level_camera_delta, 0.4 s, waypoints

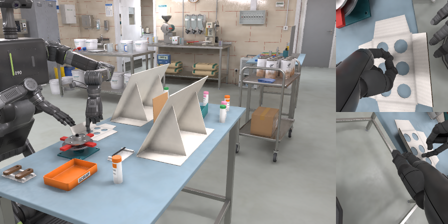R -571 498 1368, -8 100 -1, 99 8 6, 29, tips 55 104 74, 27 143 96, 4 153 102, -18 145 97, -40 123 85. L -364 479 1363, 2 88 48, 2 -48 88, 0, tips 33 -78 94, 29 -108 122, 5 -40 64, -10 -37 59, -22 -37 55. Base. Camera 1380, 0 30 95, 100 1 0

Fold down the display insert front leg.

R510510510500512501499t500500501i500500500m500500500r500501500l500501499 L500507502503500500500t500500500i501494498m500500500r500500500l500500500 B500500500
